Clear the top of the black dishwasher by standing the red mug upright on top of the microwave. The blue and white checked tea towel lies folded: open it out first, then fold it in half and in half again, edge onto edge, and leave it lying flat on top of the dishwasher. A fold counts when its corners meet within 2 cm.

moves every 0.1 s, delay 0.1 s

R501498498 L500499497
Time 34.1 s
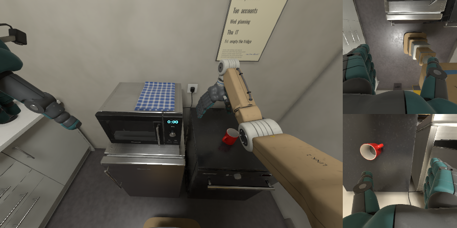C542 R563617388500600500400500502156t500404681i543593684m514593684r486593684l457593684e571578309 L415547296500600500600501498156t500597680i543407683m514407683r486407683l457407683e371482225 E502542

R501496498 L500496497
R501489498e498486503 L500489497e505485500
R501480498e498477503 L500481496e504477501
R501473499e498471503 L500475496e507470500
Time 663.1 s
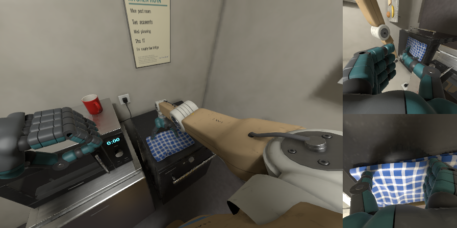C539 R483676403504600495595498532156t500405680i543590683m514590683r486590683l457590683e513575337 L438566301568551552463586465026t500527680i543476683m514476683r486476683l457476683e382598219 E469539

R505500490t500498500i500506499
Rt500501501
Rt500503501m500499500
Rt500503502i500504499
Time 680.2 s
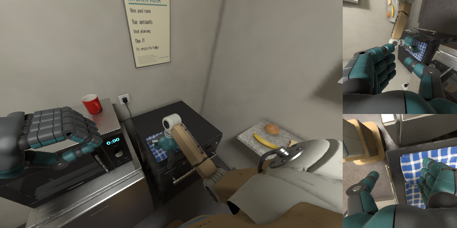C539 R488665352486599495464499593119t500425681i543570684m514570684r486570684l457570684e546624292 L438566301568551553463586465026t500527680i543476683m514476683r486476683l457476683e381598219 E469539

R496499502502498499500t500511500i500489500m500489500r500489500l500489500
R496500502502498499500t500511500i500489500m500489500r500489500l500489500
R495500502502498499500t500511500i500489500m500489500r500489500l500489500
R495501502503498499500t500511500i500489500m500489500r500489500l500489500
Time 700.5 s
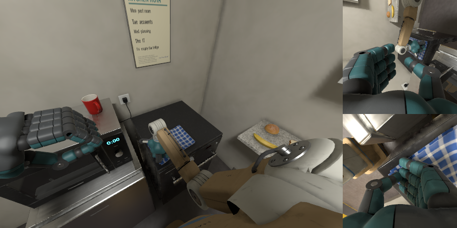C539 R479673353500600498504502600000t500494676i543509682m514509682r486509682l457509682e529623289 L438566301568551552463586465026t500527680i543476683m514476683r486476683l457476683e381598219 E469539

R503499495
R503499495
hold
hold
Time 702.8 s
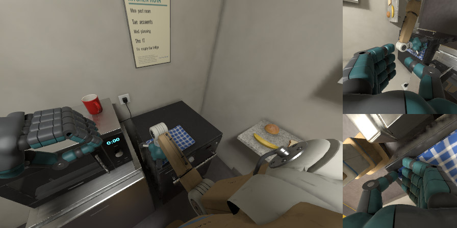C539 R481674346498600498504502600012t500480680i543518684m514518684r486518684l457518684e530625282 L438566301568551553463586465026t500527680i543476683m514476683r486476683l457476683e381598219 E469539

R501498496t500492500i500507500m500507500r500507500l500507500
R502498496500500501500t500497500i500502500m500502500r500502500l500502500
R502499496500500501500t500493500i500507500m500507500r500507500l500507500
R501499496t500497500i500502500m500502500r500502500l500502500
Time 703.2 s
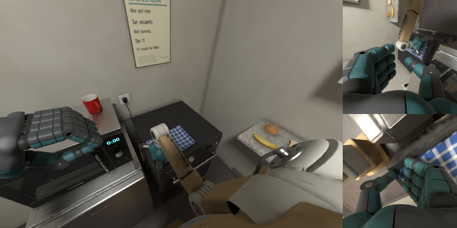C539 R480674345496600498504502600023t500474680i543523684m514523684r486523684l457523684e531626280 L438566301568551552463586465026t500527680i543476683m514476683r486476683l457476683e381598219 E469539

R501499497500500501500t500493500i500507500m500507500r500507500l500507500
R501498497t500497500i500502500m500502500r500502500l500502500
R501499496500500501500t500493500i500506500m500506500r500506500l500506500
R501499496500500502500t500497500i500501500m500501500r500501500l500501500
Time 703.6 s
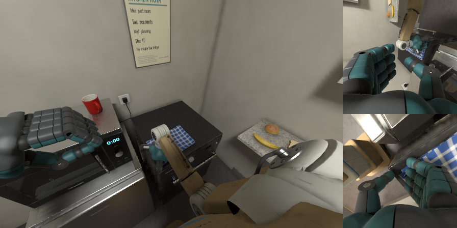C539 R481674344495600498504502600033t500469680i543529684m514529684r486529684l457529684e531626278 L438566301568551552463586465026t500527680i543476683m514476683r486476683l457476683e381598220 E469539

R501499496t500493500i500506500m500506500r500506500l500506500
R502498496t500498500i500502500m500502500r500502500l500502500
R501494498t500493500i500507500m500507500r500507500l500507500
R501489501500499501500t500498500i500502500m500502500r500502500l500502500
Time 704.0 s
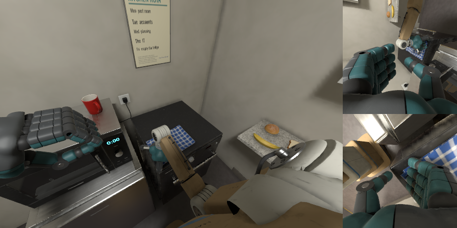C539 R481674342493600498504502600043t500464681i543533684m514533684r486533684l457533684e532627277 L438566301568551552463586465026t500527680i543476683m514476683r486476683l457476683e381598220 E469539

R503483505500498502500t500493500i500506500m500506500r500506500l500506500
R505482509500497502500t500498500i500501500m500501500r500501500l500501500
R506486511500495502500t500493500i500506500m500506500r500506500l500506500
R505491512500494501500t500489500i500510500m500510500r500510500l500510500
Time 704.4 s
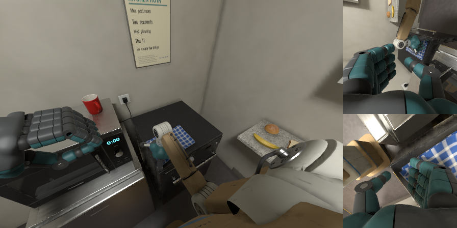C539 R481668344491600499502502600052t500460681i543538684m514538684r486538684l457538684e533626280 L438566301568551553463586465026t500527680i543476683m514476683r486476683l457476683e381598220 E469539

R504493512500494500500t500484500i500516500m500516500r500516500l500516500
R504493512500495500500t500481500i500518500m500518500r500518500l500518500
R504494512501495501500t500479500i500519500m500519500r500519500l500519500
R504494512501494501500t500479499i500518499m500518499r500518499l500518499
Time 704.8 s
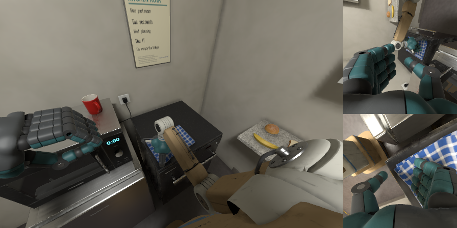C539 R483665349491600498493502600079t500448681i543552684m514552684r486552684l457552684e536625287 L438566301568551553463586465026t500527680i543476683m514476683r486476683l457476683e381598219 E469539

R504494512501494500500t500483499i500514499m500514499r500514499l500514499
R504493512501494500500
R504493511500494501500t500494500
R504494510500495501500i500501500m500501500r500501500l500501500
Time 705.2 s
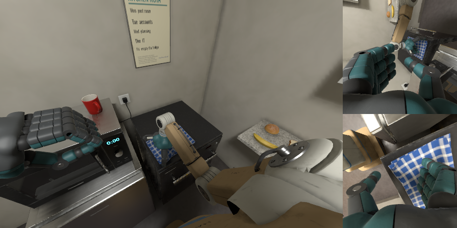C539 R484663355491600498484500599116t500429680i543570683m514570683r486570683l457570683e538623293 L438566301568551553463586465026t500527680i543476683m514476683r486476683l457476683e381598219 E469539

R502495506
R502497502501499500500
R501499499
hold
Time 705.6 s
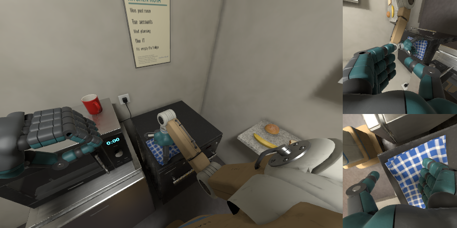C539 R485662358490599498479500598120t500426680i543571683m514571683r486571683l457571683e540622297 L438566301568551553463586465026t500527680i543476683m514476683r486476683l457476683e381598219 E469539

hold
hold
R498505503504499500500
R496512507509497499500
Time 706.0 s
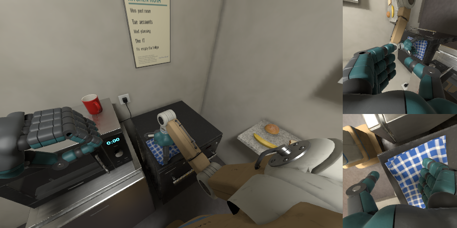C539 R485662358490599498479500598120t500425680i543571683m514571683r486571683l457571683e540622297 L438566301568551553463586465026t500527680i543476683m514476683r486476683l457476683e381598219 E469539

R495514508510497499500
R495512507509497500500
R497511505506498500500
R499511502
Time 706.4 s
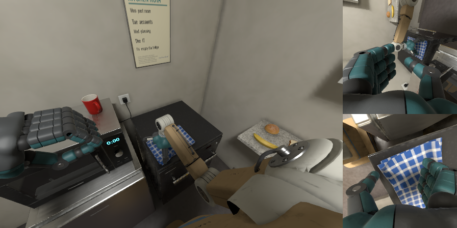C539 R482668362491599510475488596120t500425680i543571683m514571683r486571683l457571683e537624291 L438566301568551552463586465026t500527680i543476683m514476683r486476683l457476683e381598219 E469539

R499509502
R499508502
R499506502
R499505501
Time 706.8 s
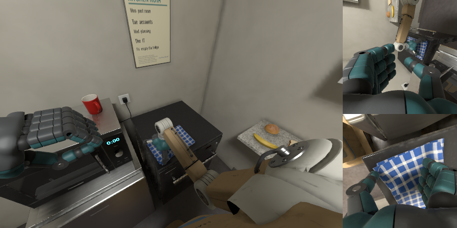C539 R481672363491599512474486596120t500425680i543571683m514571683r486571683l457571683e536624290 L438566301568551553463586465026t500527680i543476683m514476683r486476683l457476683e381598219 E469539

R500502500
R501501499
R500501499
R498501499
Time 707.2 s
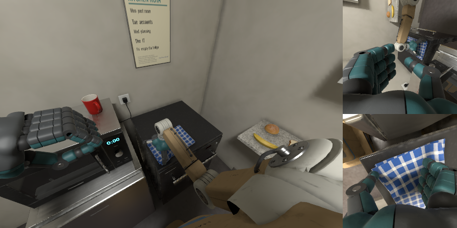C539 R481674364491599511474487596120t500425680i543571683m514571683r486571683l457571683e536624290 L438566301568551553463586465026t500527680i543476683m514476683r486476683l457476683e381598219 E469539

R496501499
R495500499
R495500499
R496500499
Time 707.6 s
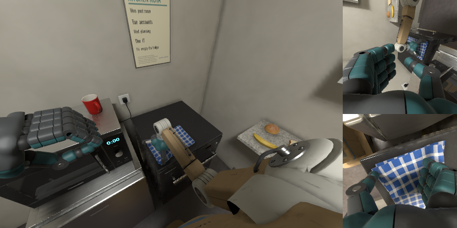C539 R479674364491599511474487596120t500425680i543571683m514571683r486571683l457571683e534623291 L438566301568551553463586465026t500527680i543476683m514476683r486476683l457476683e381598219 E469539

R498500499
Rt500501500
hold
hold
R501495499
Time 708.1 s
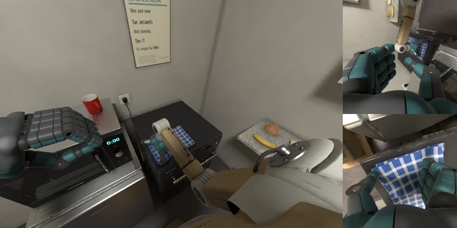C539 R478674364491599511474487596120t500425680i543571683m514571683r486571683l457571683e533623291 L438566301568551553463586465026t500527680i543476683m514476683r486476683l457476683e381598219 E469539

R502490498501502501500t500498500i500502500m500502500r500502500l500502500
R504486499500506500500t500492500i500508500m500508500r500508500l500508500
R507485499499511499500t500488500i500513500m500513500r500513500l500513500
R511488501499515499500t500488501i500509501m500509501r500509501l500509501
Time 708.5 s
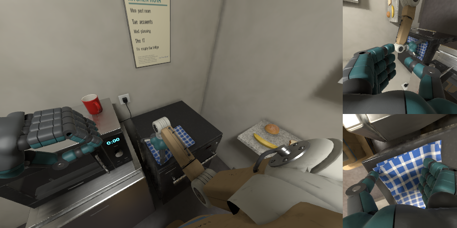C539 R479670363492599512480487597128t500422680i543576683m514576683r486576683l457576683e534623290 L438566301568551552463586465026t500527680i543476683m514476683r486476683l457476683e381598219 E469539

R513493502499517499500t500491500i500508500m500508500r500508500l500508500
R513497501499518499500t500493500i500506500m500506500r500506500l500506500
R512498501499518499500t500495500
R512498500498517499500
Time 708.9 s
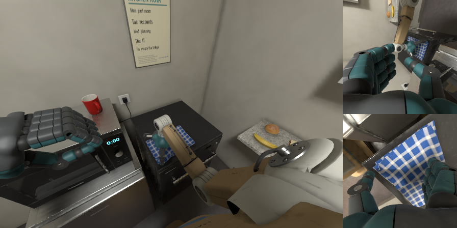C539 R484668364496599512506489599151t500410680i543587684m514587684r486587684l457587684e535623292 L438566301568551553463586465026t500527680i543476683m514476683r486476683l457476683e381598219 E469539

R512498499498517499500
R511499498499517500500
R511500496499517500500
R510499495498517500500
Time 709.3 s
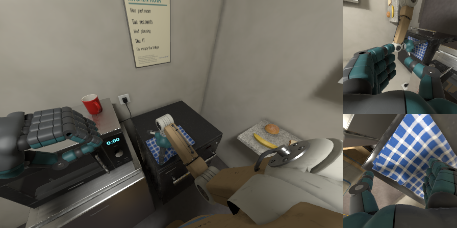C539 R489668364499599510531491595155t500408680i543588683m514588683r486588683l457588683e537623293 L438566301568551552463586465026t500527680i543476683m514476683r486476683l457476683e381598219 E469539

R510499495497517500500
R511500495497517500500
R511501494498517500500
R511501492498517500500
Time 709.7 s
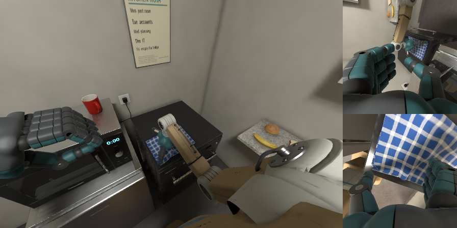C539 R493668362502600506555494584155t500408681i543588683m514588683r486588683l457588683e540623293 L438566301568551553463586465026t500527680i543476683m514476683r486476683l457476683e381598219 E469539

R511501492498517500500
R511501491498517500500
R511501490497517500500
R510501490497516500500
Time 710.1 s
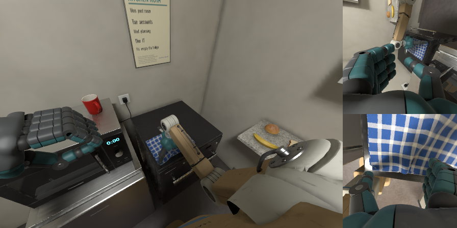C539 R497669358503600503574496567155t500408681i543588683m514588683r486588683l457588683e543624292 L438566301568551552463586465026t500527680i543476683m514476683r486476683l457476683e381598219 E469539

R508501491498514500500
R505500493499509500500
hold
hold
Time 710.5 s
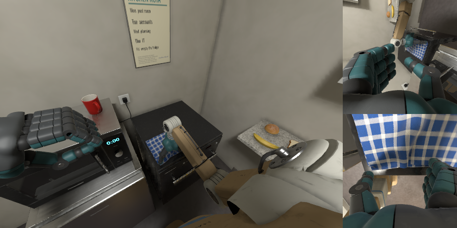C539 R500670356503600500585498553155t500408681i543588683m514588683r486588683l457588683e546625291 L438566301568551552463586465026t500527680i543476683m514476683r486476683l457476683e381598219 E469539

hold
R500503498499500499500
R499507497498500498500
R499508497
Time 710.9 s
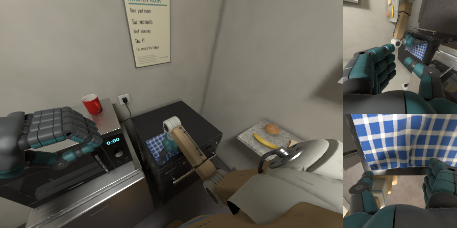C539 R500671355504600498585498553155t500408681i543588683m514588683r486588683l457588683e546625291 L438566301568551552463586465026t500527680i543476683m514476683r486476683l457476683e381598219 E469539

R499506498
R500505499500500500500
R501504499
R501504499
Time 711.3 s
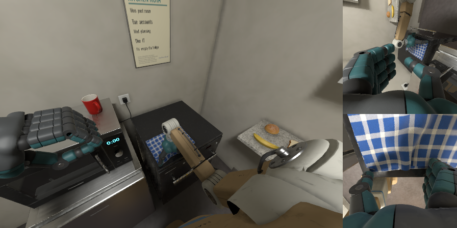C539 R499675355505600497585497553155t500408681i543588683m514588683r486588683l457588683e544625290 L438566301568551553463586465026t500527680i543476683m514476683r486476683l457476683e381598219 E469539

R501504499
hold
Rt500499500i500502500m500502500r500502500l500502500
R500501499
R499501499499501500500t500497500i500504500m500503500r500503500l500503500
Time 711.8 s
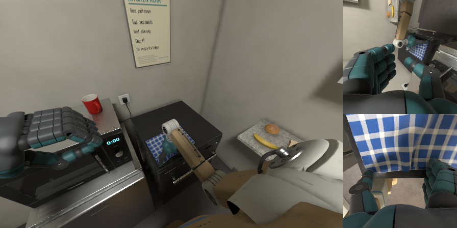C539 R499676355504600498585497553155t500408680i543589683m514589683r486589683l457589683e544625290 L438566301568551553463586465026t500527680i543476683m514476683r486476683l457476683e381598220 E469539

R498500499499502500500
R498500499500502499500t500497500i500503500m500502500r500502500l500502500
R498501499500502500500t500497500i500503500
R499501499500502500500i500503500m500501500r500501500l500501500
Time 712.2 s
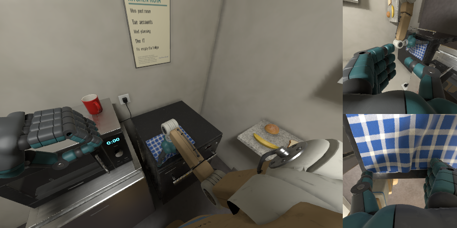C539 R498676355505600498586497551156t500404680i543592683m514592683r486592683l457592683e543625290 L438566301568551552463586465026t500527680i543476683m514476683r486476683l457476683e381598220 E469539

R500500499
hold
hold
Rt500501500
R501498498t500502501
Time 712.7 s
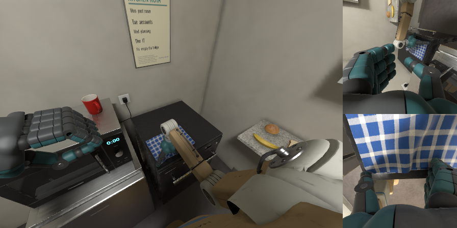C539 R498676355505600498587497550156t500402680i543594683m514594683r486594683l457594683e542625290 L438566301568551553463586465026t500527680i543476683m514476683r486476683l457476683e381598220 E469539

R501494498
R502491498t500502501
R501488498500499500500i500500501
R500487500502497501500
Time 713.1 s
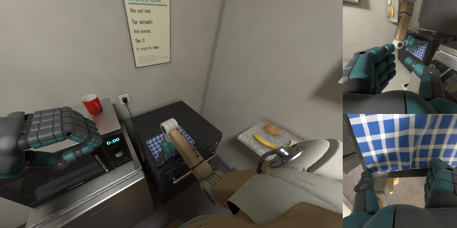C539 R498674354505600498587497550156t500403680i543594683m514594683r486594683l457594683e543625290 L438566301568551552463586465026t500527680i543476683m514476683r486476683l457476683e381598219 E469539

R499485504504495501500i500499500
R499486509505493501500
R498489514505493501500t500499499
R500494518503496500500
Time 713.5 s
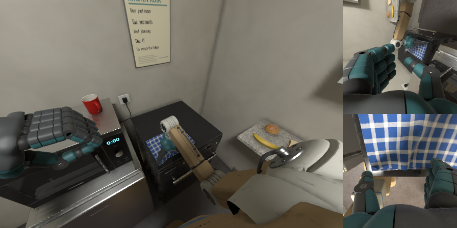C539 R497668357503600504582495557156t500404681i543593683m514593683r486593683l457593683e543625290 L438566301568551553463586465026t500527680i543476683m514476683r486476683l457476683e381598219 E469539

R503497521502498500500
R505499520
R505499515
R504499509
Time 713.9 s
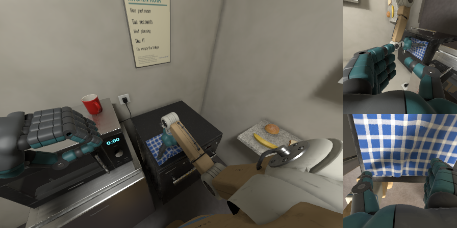C539 R498668366503600506580494559156t500404680i543593683m514593683r486593683l457593683e544622296 L438566301568551553463586465026t500527680i543476683m514476683r486476683l457476683e381598219 E469539

hold
R501498500
R500498499
hold
hold
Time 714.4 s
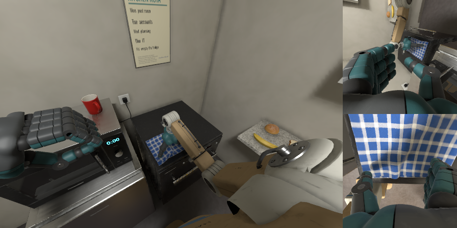C539 R498668368503600506581494559156t500403680i543593683m514593683r486593683l457593683e545621298 L438566301568551553463586465026t500527680i543476683m514476683r486476683l457476683e381598219 E469539

R500503499
R500508498
R499510496
R498508496
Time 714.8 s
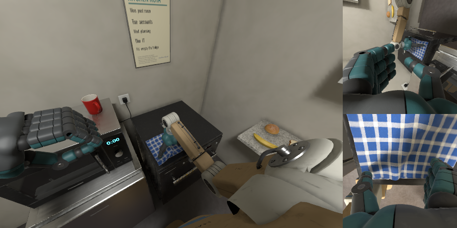C539 R498671367503600506581494559156t500403680i543593683m514593683r486593683l457593683e545622298 L438566301568551552463586465026t500527680i543476683m514476683r486476683l457476683e381598219 E469539

R499505495
R499504493
R499502492
R499499491
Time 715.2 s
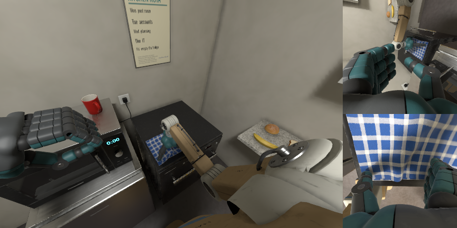C539 R497673365503600506581494559156t500403680i543593683m514593683r486593683l457593683e544623295 L438566301568551552463586465026t500527680i543476683m514476683r486476683l457476683e381598219 E469539

R499498491
R499499491
R500499490
R500498491
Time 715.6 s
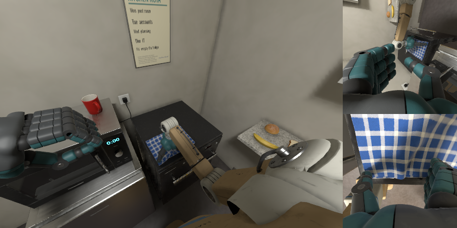C539 R497674362503600506581494559156t500403680i543593683m514593683r486593683l457593683e543624292 L438566301568551552463586465026t500527680i543476683m514476683r486476683l457476683e381598219 E469539

R500499492
R500500493
R500501495
R500502496
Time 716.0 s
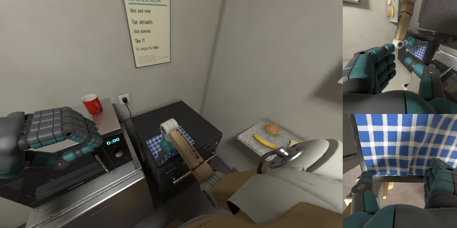C539 R497674359503600506581494559156t500403680i543593683m514593683r486593683l457593683e542625289 L438566301568551552463586465026t500527680i543476683m514476683r486476683l457476683e381598219 E469539

R500503497
R500503498
hold
Rt500501501
